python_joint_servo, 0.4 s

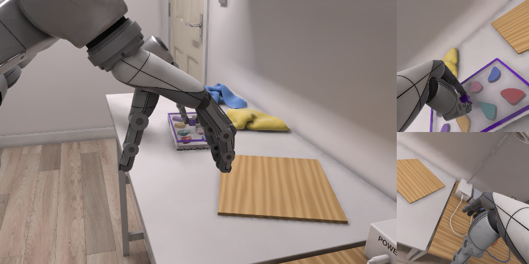R joints 61 92 -23 136 89 -90 63, 504 -328 1023, 0 0 -100, 100 0 0, 104, tips 9 -10 133, 25 112 135, 7 113 135, -11 113 131. L joints 112 82 -123 131 50 -51 91, 610 300 848, 3 2 -100, -100 -6 -4, 7, tips 16 -34 134, 17 -64 136, 8 -49 68, -11 -47 61. Torso joints 508. Base. Camera 470 -773 1235, 14 92 -37, 99 -14 2
right.servo_j([1.064, 1.603, -0.399, 2.380, 1.556, -1.563, 1.093])
right.gripper.move(0.104)
right.move_thumb(0.009, -0.010, 0.133)
right.move_index(0.025, 0.112, 0.135)
right.move_middle(0.007, 0.113, 0.135)
right.move_ring(-0.011, 0.113, 0.131)
left.servo_j([1.957, 1.434, -2.152, 2.280, 0.873, -0.882, 1.589])
left.gripper.move(0.007)
left.move_thumb(0.016, -0.034, 0.134)
left.move_index(0.017, -0.064, 0.136)
left.move_middle(0.008, -0.049, 0.068)
left.move_ring(-0.011, -0.047, 0.061)
torso.move(0.508)
base.move(0.000, 0.000, 0.000)

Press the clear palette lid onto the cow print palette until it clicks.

right.servo_j([1.062, 1.605, -0.398, 2.382, 1.556, -1.561, 1.094])
left.servo_j([1.956, 1.433, -2.150, 2.278, 0.873, -0.881, 1.588])
left.gripper.move(0.006)
left.move_thumb(0.016, -0.033, 0.134)
left.move_index(0.017, -0.065, 0.136)
left.move_middle(0.007, -0.048, 0.068)
